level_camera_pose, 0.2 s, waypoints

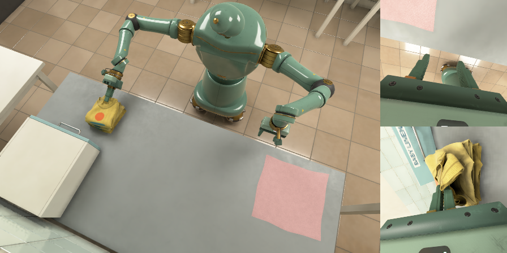R -451 978 571, -33 37 -87, 16 93 34, 4. L 341 951 351, -2 100 -5, -93 0 38, 60. Base. Camera 1060, -2 92 39, 100 2 0
R387744393467537413516593534004 L585738338498600495407500538060 B500500500

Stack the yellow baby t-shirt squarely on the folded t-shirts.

R388745392467537413516593533001
